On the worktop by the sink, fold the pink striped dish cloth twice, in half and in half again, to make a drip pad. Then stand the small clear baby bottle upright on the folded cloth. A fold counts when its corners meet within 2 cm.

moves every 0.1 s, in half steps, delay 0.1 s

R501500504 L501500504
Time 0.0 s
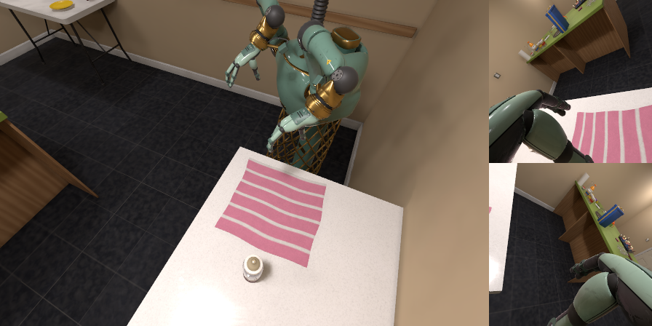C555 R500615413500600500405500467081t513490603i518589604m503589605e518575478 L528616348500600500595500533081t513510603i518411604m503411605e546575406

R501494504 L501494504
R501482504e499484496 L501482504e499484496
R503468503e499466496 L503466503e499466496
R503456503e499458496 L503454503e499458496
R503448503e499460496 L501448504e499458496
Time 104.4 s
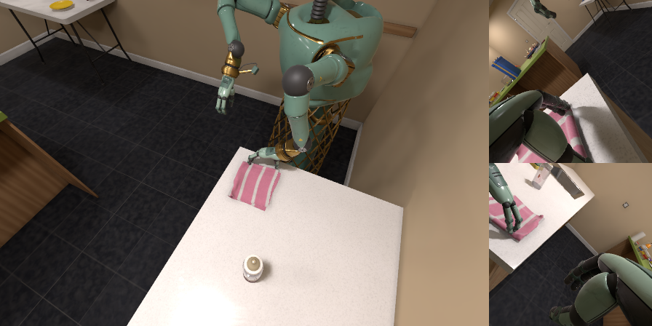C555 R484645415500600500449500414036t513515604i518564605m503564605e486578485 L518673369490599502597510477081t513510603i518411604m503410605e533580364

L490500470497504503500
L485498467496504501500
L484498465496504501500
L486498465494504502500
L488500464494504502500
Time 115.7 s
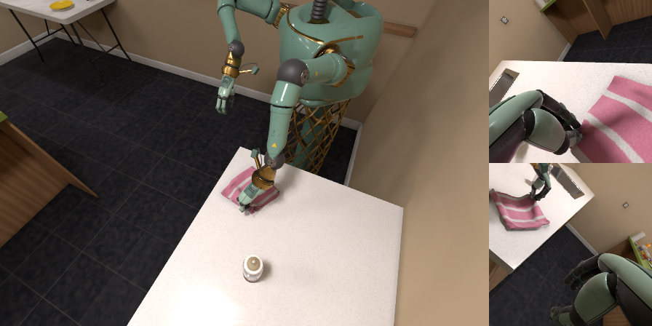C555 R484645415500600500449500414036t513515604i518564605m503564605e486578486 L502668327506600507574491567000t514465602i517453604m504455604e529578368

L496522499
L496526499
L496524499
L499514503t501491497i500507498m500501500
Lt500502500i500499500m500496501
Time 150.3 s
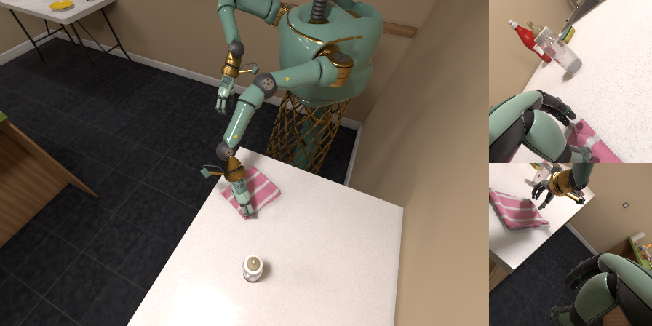C555 R483645415500600500449500414036t513515604i518564605m503564605e487578485 L497670325501600498449502586043t512488604i518433605m503433605e516599386

hold
L504500505501498502500
L504504505499498504500
L502508506500498506500
L502508506
L504508505
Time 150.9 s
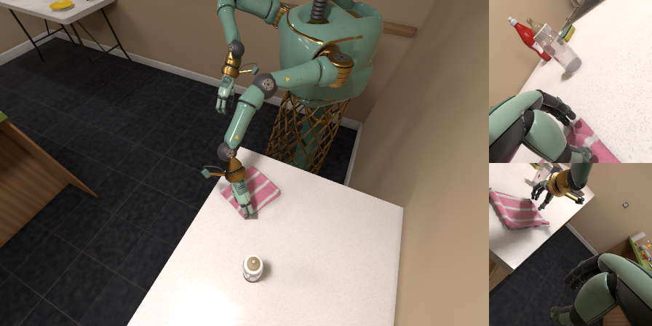C555 R484645415500600500449500414036t513515604i518564605m503564605e487578485 L497671325498600499448500585043t512488604i518433605m503433605e516599385

L504510505501500502500
L504510505
L505508502
L505508502
L504508505
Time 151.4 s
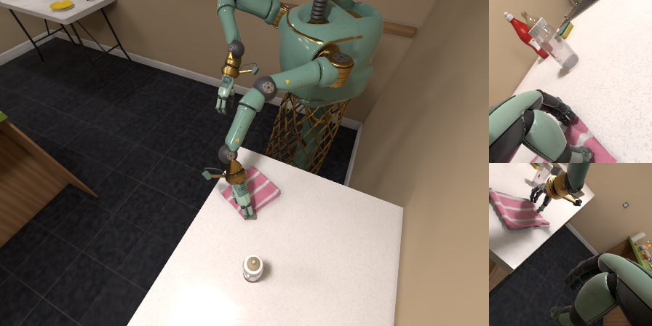C555 R484645415500600500449500414036t513515604i518564605m503564605e487578485 L497674325498600499448500585043t512488604i518433605m503433605e516601385

L504506505
L504506505
L504510505
L503498503500500500500
hold
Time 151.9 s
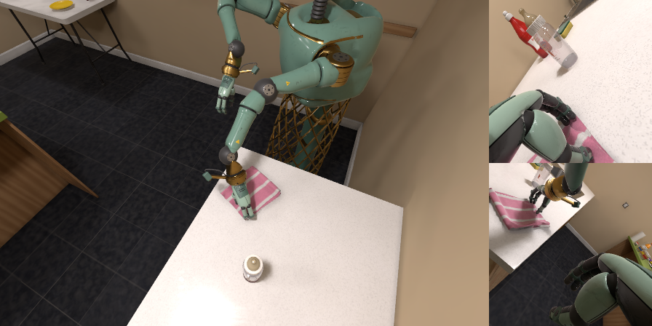C555 R484645415500600500449500414036t513515604i518564605m503564605e487578485 L497675325498600498448500585043t513488604i518433605m504433605e516603384

hold
hold
hold
hold
L504500505
L504502505
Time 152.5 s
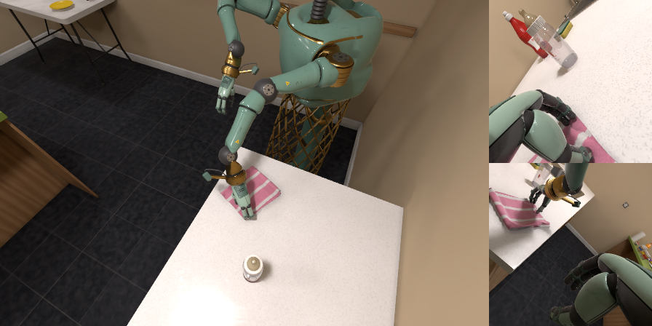C555 R484645415500600500449500414036t513515604i518564605m503564605e487578485 L497675325498600499448500585043t513488604i518433605m503433605e516602385

L504504505
L504506505
L503506503
L503506503
L503508503t500497501i500502500m500502501
L502508506t500494500i500503500m500501500
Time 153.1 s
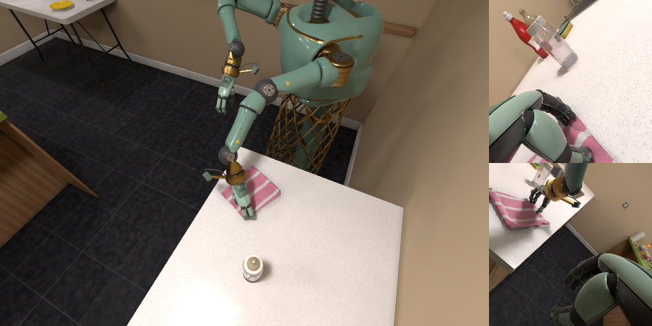C555 R484645415500600500449500414036t513515604i518564605m503564605e487578485 L497675325498600498448501585042t513488604i518433605m503433605e516603384

Lt501486498i500508499m500504500
L502508506t501479496i500513498m500507499
L502508506t501480495i500512497m500508499
L502506506t501485496i500510498m500508499
L503506508t501491498i500507499m500507500
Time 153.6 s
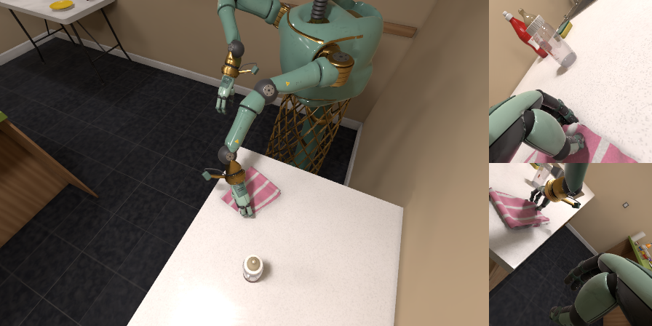C555 R483645415500600500449500414036t513515604i518564605m503564605e486578485 L496676326498600498448501585012t514468601i518447603m503439603e516603385

L501504508i500506500m500506501
L501504508t500495499i499505499m500505501
L501506508t501494498i499506498m500504500
L501506510t501492497i499507498m500504500
L501506510
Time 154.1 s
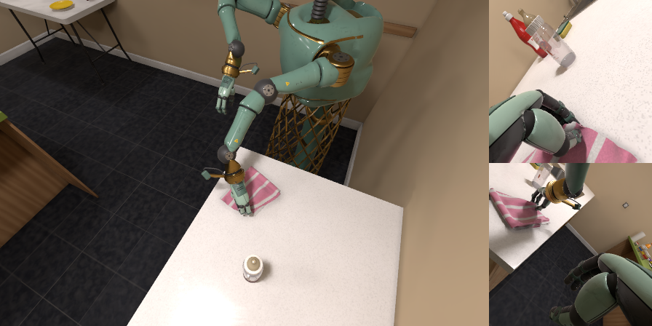C555 R484645415500600500449500414036t513515604i518564605m503564605e487578485 L496676327498600498448501585003t514464601i517450603m504448602e516604385

L501506508t501492497i500508498m500503500
Lt501491497m500503500
L502506506i500509497m500503500
Lm500503500
Lt501490496i500510497m500504500
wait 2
Li500511496m500504499
Lt501489495
hold
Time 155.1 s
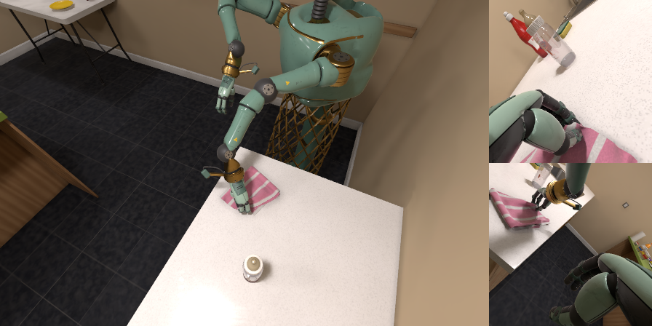C555 R484645415500600500449500414036t513515604i518564605m503564605e486578485 L495675328498600498448501585001t514464602i518451604m503451603e516604386

L503498501500500500500
L503490503t500488495
L506482506501500502500
L514470510
R506498506 L521462512m500504499
L522460516i498511496
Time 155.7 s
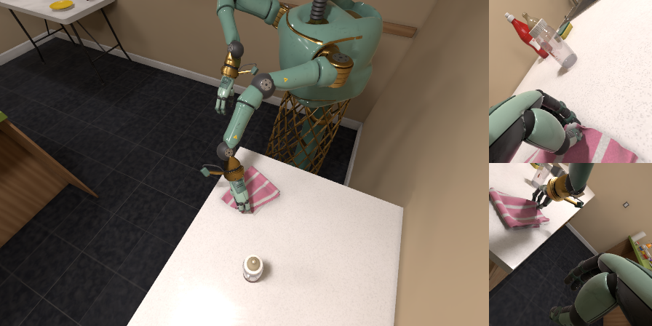C555 R483645415500600500449500414036t513515604i518564605m503564605e487578485 L496672328497600499448500585000t515464602i519451604m503451604e515599388

L522464514
L513478508t500488495
Lt501487495i500512496
L503500503
Lm501503499
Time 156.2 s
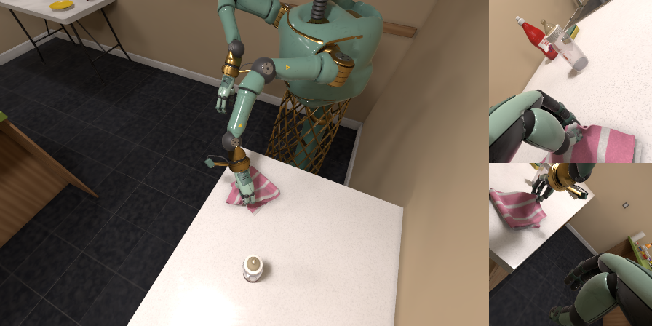C555 R484645415500600500449500414036t513515604i518564605m503564605e487577485 L499665330497600499448500585000t514464602i517451605m503453604e515591391

Lt501486494
Li498513495m501504499
Lm500504498
Le502500482
Lm500504498e507490472
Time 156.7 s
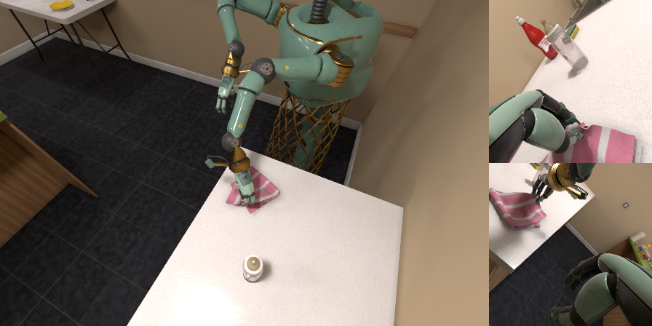C555 R484645415500600500449500414036t513515604i518564605m503564605e487577486 L499665330497600499448500585000t514464603i517451605m504453604e515591392

Le510488467
Le512488466
Le513490464
Lt501485494e515492463
Le516496461
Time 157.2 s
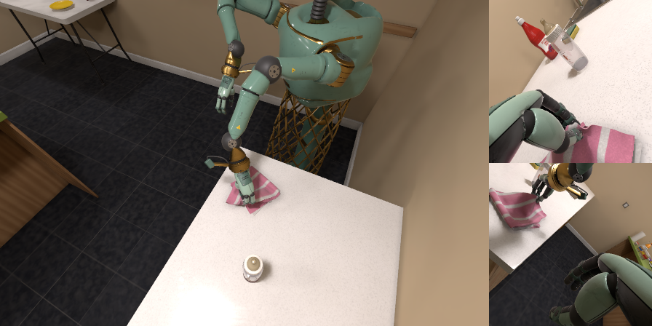C555 R483645415500600500449500414036t513515604i518564605m503564605e487577486 L499665330498600499448500585000t514464603i517451605m503454604e518586384

Le517500463
L507490508
L516476516t501485493i500514494e509476497
L521460524500502500500e511458509
L528450533500504500500e515448518
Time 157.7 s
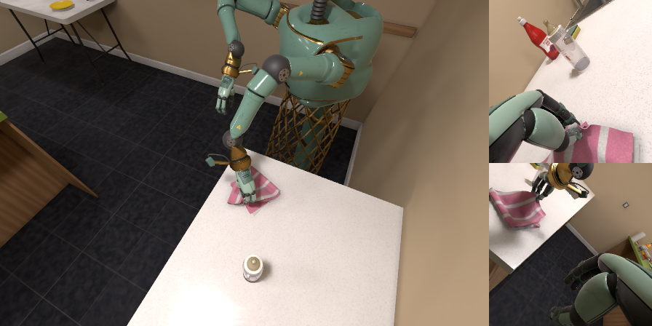C555 R483645415500600500449500414036t513515604i518564605m503564605e487577486 L501663331497600498448500585000t514464603i517450605m503453604e522580379

L531446536500506500500
L535448539501506497500
L537454540501506497500
L540458541500506500500
L543464545500506500500
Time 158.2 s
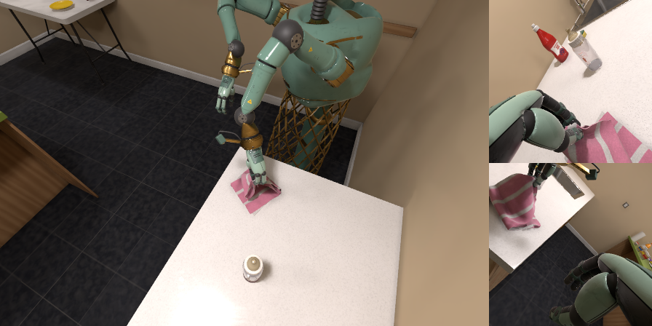C555 R484645415500600500449500414036t513515604i518564605m503564605e487578486 L509650340497600499452500588000t514464603i517450605m503453604e527564387

L546470548499508498500
L543478545501510497500
L536486538501508497500
L526494525
L512498511500502500500
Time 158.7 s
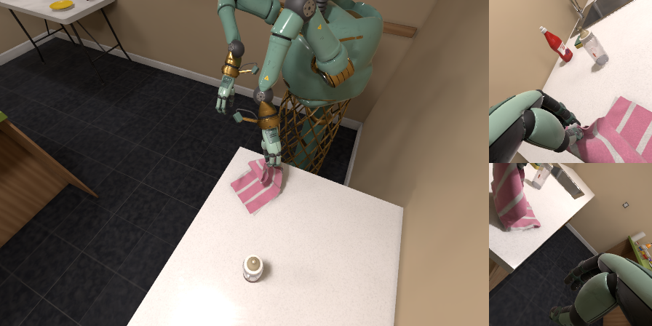C555 R484645415500600500449500414036t513515604i518564605m503564605e487578485 L519642352497600499459500591000t514464603i517450605m503453604e534554399

hold
hold
R503500501
hold
L504502507
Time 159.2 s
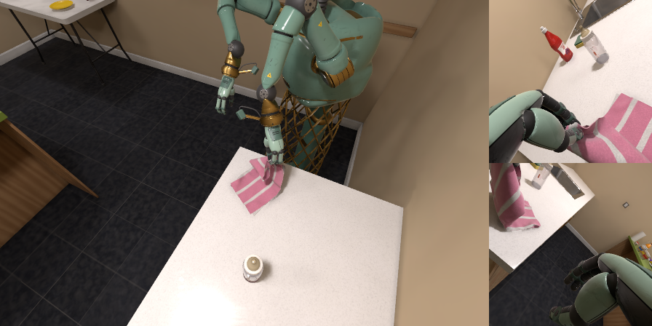C555 R483645415500600500449500414036t513515604i518564605m503564605e487578485 L520642352497600499460500592000t514464603i517450605m503453604e534554401

L512512515499506498500e491506503
L516522522499512498500
L506524517500516500500
L490522508500518500500
L475520494500518500500
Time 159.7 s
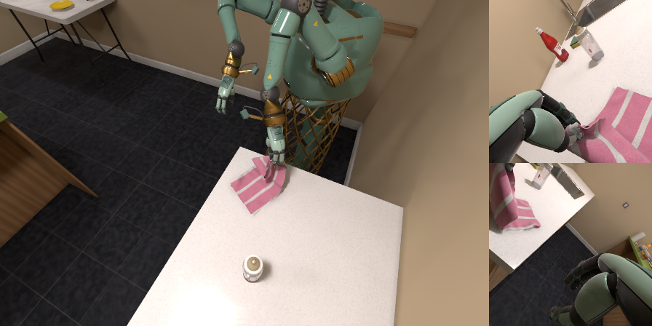C555 R484645415500600500449500414036t513515604i518564605m503564605e487578485 L522646356498600499467500594000t514464603i517450605m503453604e531556405

L463518485500518500500
L461518479501516502500m500504498
L463520479501512502500
L466522480500510500500
L466524480500508500500
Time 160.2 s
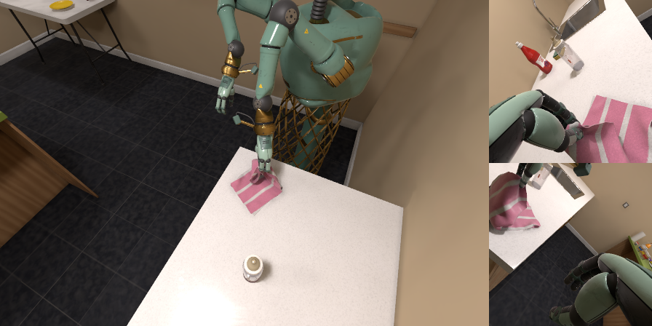C555 R483645415500600500449500414036t513515604i518564605m503564605e487578485 L512652351498600500481500598000t515464603i517450605m503454604e525562402

L469522483499506503500
L475518488499506503500
L487510494
hold
L503500503
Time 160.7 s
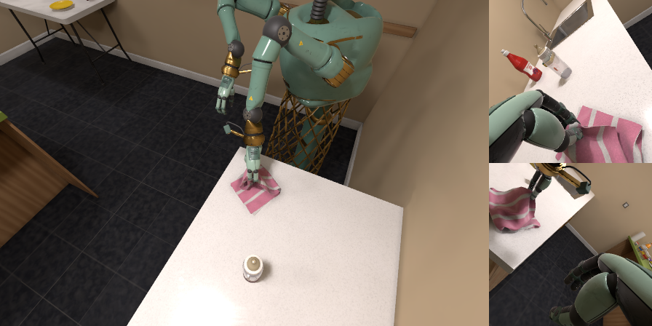C555 R483645415500600500449500414036t513515604i518564605m503564605e487578485 L504657347498600500487500599000t515464603i517450605m503454604e522568397

hold
hold
hold
hold
L501502502
hold
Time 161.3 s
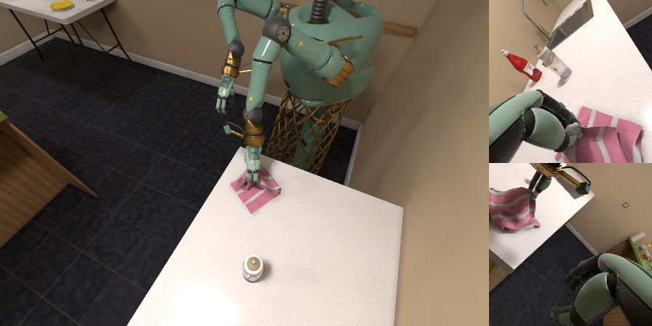C555 R483645415500600500449500414036t513515604i518564605m503564605e487578485 L504657347497600500487500599000t515464603i517450605m503454604e522568397

L503500503
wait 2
L506498504
L516488509500494500500
L526478514500490500500
L534472518500486500500
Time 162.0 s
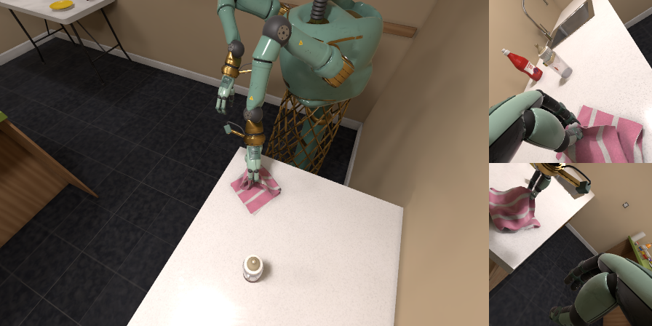C555 R483645415500600500449500414036t513515604i518564605m503564605e487578485 L506655348497600500484500599000t515464603i517450605m503454604e523566398

L541468520500484500500e523468500
L541470522500484500500e524470502
L542474524499484498500e521474506
L544478523499484498500e520478508
L544486523500484500500e516484509
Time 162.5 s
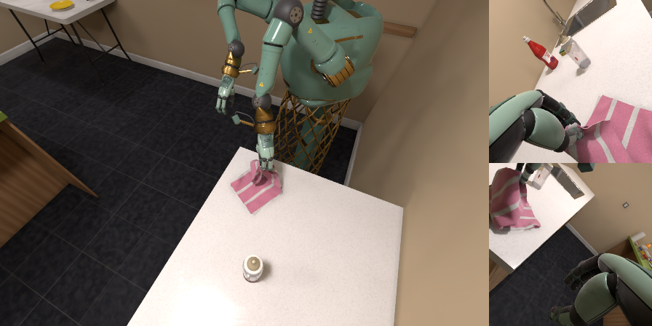C555 R484645415500600500449500414036t513515604i518564605m503564605e487577485 L515648352497600499471500596000t514464603i517450605m503454604e529559401

L542502517500486500500
L539516510500490500500
L528524501
L512524492499502498500e478524493
L488516483499510498500e485516475
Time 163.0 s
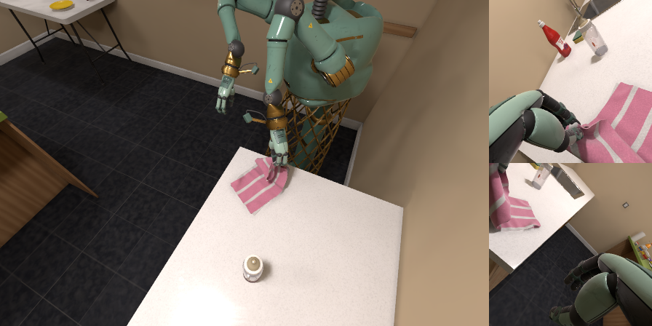C555 R484645415500600500449500414036t513515604i518564605m503564605e487578485 L525650355497600499462500592000t514464603i517450605m503454604e527561405

L467508478500516500500
L459508478500518500500
L457510485500518500500
L461508490500516500500
L466506493499512503500
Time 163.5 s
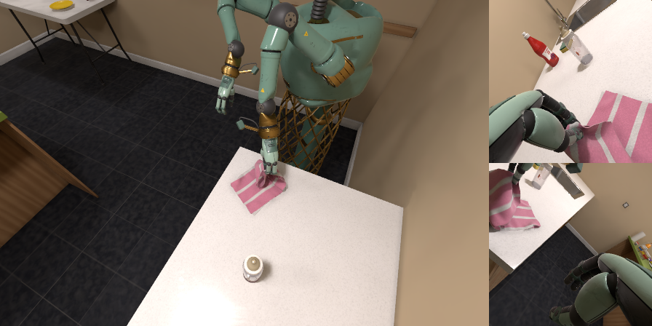C555 R483645415500600500449500414036t513515604i518564605m503564605e487578485 L517653350498600500474500597000t514464603i517450605m503454604e525563400

L480504498499508503500
hold
hold
hold
hold
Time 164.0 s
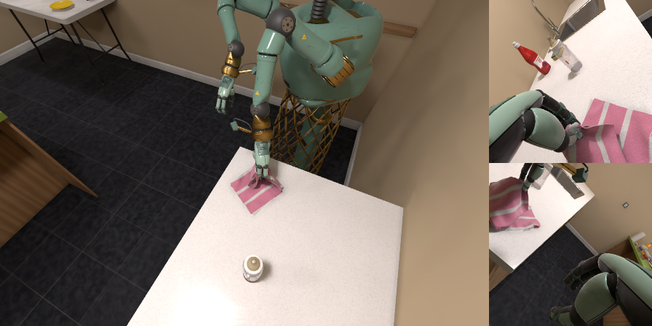C555 R483645415500600500449500414036t513515604i518564605m503564605e487577485 L511654349497600499480500598000t515464603i517450605m503454604e524564399

hold
hold
L496496489500496500500
L490494476502492499500
L485502480500500500500
L481512488500510500500
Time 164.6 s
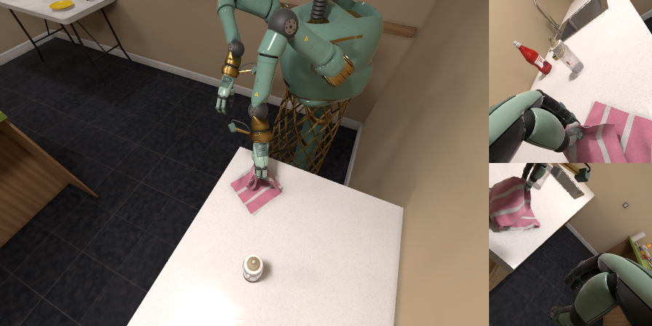C555 R483645415500600500449500414036t513515604i518564605m503564605e487578485 L510653346497600500477500597000t514464603i517450605m503454604e525564394

L476522498500518500500
L477530506499520503500
L480534505499514503500
L484534497500504500500
L489536487500492500500
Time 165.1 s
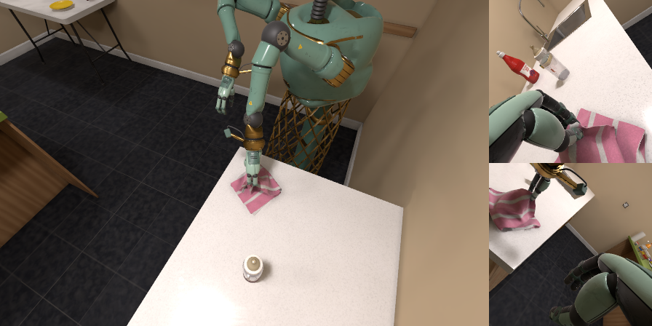C555 R483645415500600500449500414036t513515604i518564605m503564605e487577485 L504660344497600500490500600000t515464603i517450605m503454604e521571395

L494536481500486500500
L497534478498478501500e498538452
L499532477499472503500
L499528479501472502500
L500522483500476500500
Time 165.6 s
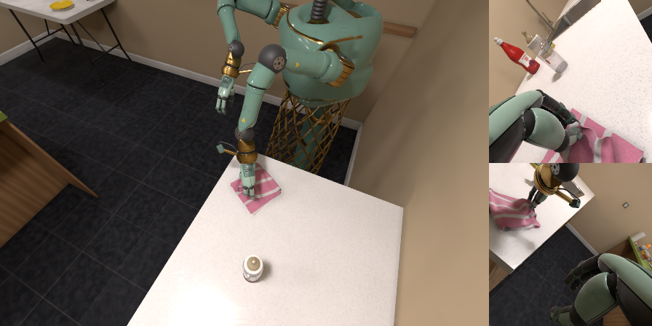C555 R483645415500600500449500414036t513515604i518564605m503564605e487578485 L501669339497600500474500597000t515464603i517450605m503454604e519580385

L502512493498486501500
hold
L503498503500500500500
hold
hold
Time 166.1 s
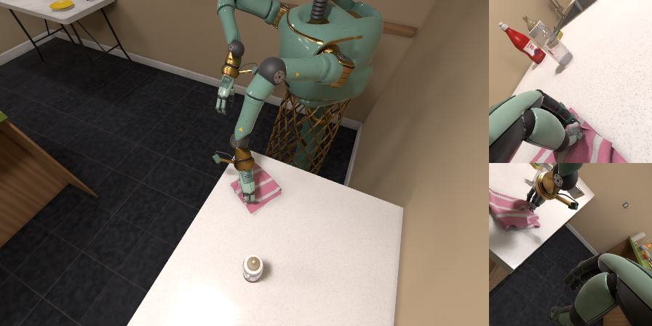C555 R483645415500600500449500414036t513515604i518564605m503564605e487577486 L501673336497600500463499593000t514464603i517450605m503454604e520584381

hold
L503502503
L503506503
L501508504
L501508504
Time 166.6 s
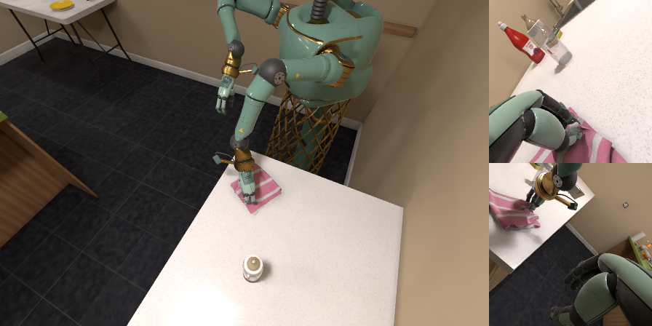C555 R483645415500600500449500414036t513515604i518564605m503564605e487577485 L501674336497600500463499593000t514464603i517450605m503454604e519585380

L504508505
L503508503
L503498503
L503498503
hold
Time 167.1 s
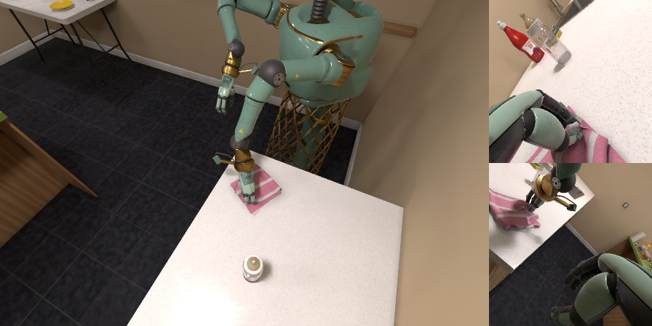C555 R484645415500600500449500414036t513515604i518564605m503564605e487578485 L501674336497600500463499593000t514463603i517450605m503454603e519586380

hold
hold
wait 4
L503502503t500486494i500514495
L506502498t500493497i500510497m501501500
L507502496t499504500i500502499m500496501
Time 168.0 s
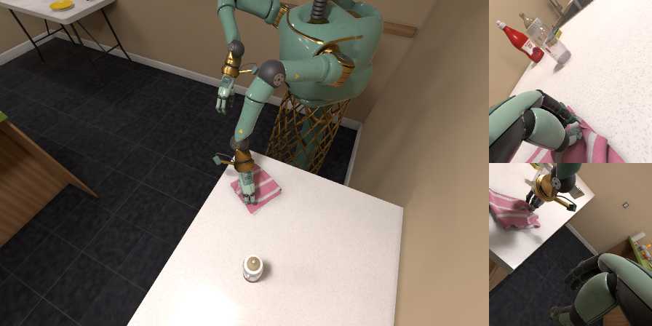C555 R483645415500600500449500414036t513515604i518564605m503564605e487578485 L501675336497600500463499593000t515463603i518451605m503454603e519586381

L506502494t498509502i499498500m500494502
L506502494t498513502i499494500m500491502
L506502494t498513501i500493500m500493501
L506504494t498514501i500494500m500494500
L505504496t498514500i500495500m500496500
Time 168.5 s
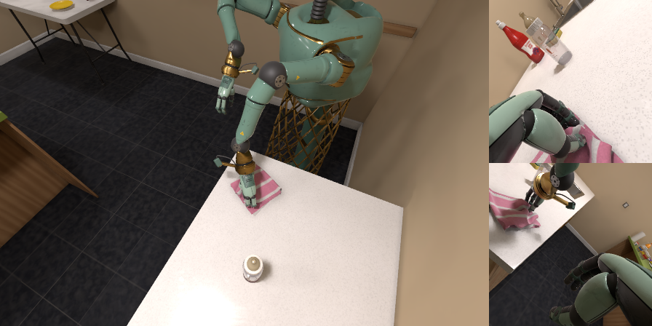C555 R484645415500600500449500414036t513515604i518564605m503564605e487578485 L502675333497600500463499593015t514473604i518446605m503446605e520587379

L505502496t498515500i500495500m500495500
L505502496t498514500i500495500m500495500
L505502496t499513500i500494500m500494500
L505502496t499510500m500494500
L506502498m500494500
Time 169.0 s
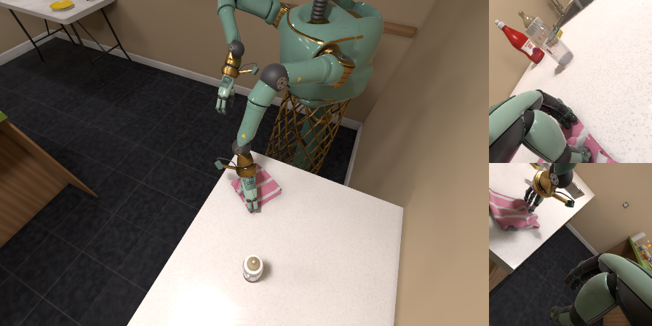C555 R483645415500600500449500414036t513515604i518564605m503564605e487578485 L502675331497600500463499593037t512489604i518438605m503439605e520587378

Lt500506500i500499500m500497500
Lt501493500i500504499m500502500
Lt502483499i500509499m500506500
Lt502476497i500513498m500508499
Lt502479497
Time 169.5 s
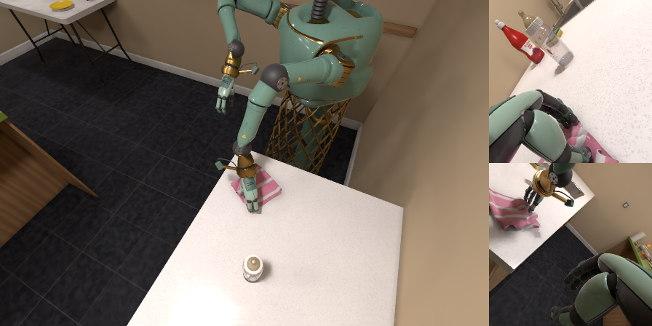C555 R483645415500600500449500414036t513515604i518564605m503564605e487578485 L503675331497600500463499593030t513483604i518442604m503440605e520587377

Li500507498m500506499
L503502501t500497500i500503500m500505500
Lt500502501i500501500
Lt499504502i500499502
Lt499504502i500499501m500502501
Lt499505502
